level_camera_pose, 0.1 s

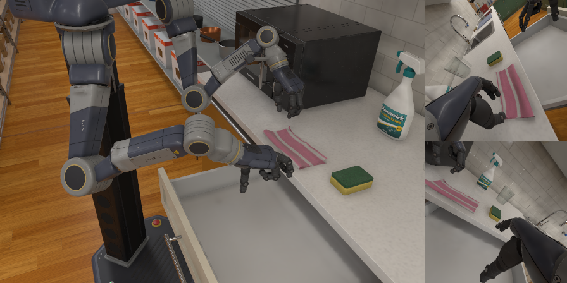R 129 569 686, 27 96 7, 93 -28 24, 96, tips 15 -13 123, 24 106 124, 7 106 125, -10 40 66, -22 39 59. L 232 552 1008, 2 100 -3, -59 3 80, 35, tips 15 -22 125, 24 -72 125, 6 -72 125, -10 -40 66, -21 -39 59. Camera 783, 0 55 83, 100 0 0
R532642421527596507593472524096t500500500i500500500m500500500r500500500l500500500 L558638502502600497441503580035t500500500i500500500m500500500r500500500l500500500

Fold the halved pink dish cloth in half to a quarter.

Rt500501500i500501501 L557638502501600498446502584035r500500499
